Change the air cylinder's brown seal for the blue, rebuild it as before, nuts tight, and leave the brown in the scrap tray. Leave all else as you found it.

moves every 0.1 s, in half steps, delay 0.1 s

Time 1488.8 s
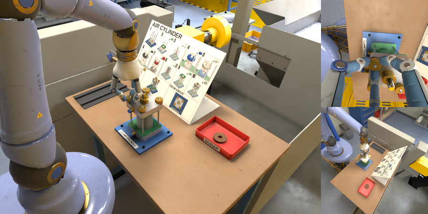C539 R478622406500600500598500520020t500482645i517509645m485509645e444526340

R500498500500534500500
R500498500500534500500
R500496500500534500500
R502496500500534500500
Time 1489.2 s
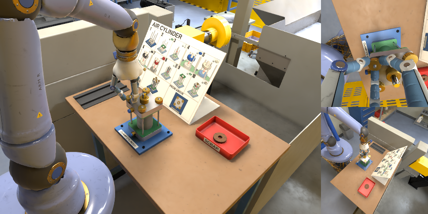C539 R478622406500600500600500494020t500482645i517508645m486510645e444526340

R502496500500534500500i474488483m523484483
R500496500500534500500
R500496500500534500500t500520489i472488482m524482482
R500496500500534498500
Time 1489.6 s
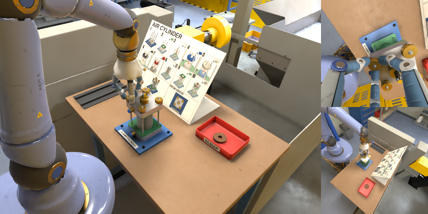C539 R478622406499600500595501468020t500482645i517507645m486510645e444526340

R500496500500534498500
R500496500500534500500m524482482
R500496500500530500500
R500496500500518500500t500519489i473489483m523481482
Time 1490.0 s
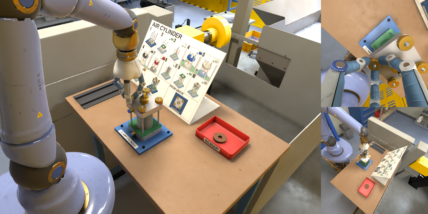C539 R478622406500600500584500446020t500482645i516507645m486510645e444526340

Rt500521488i472488481m525481480
Rt500523486i469486478m528479477
Rt500526484i466485474m531477473
hold
hold
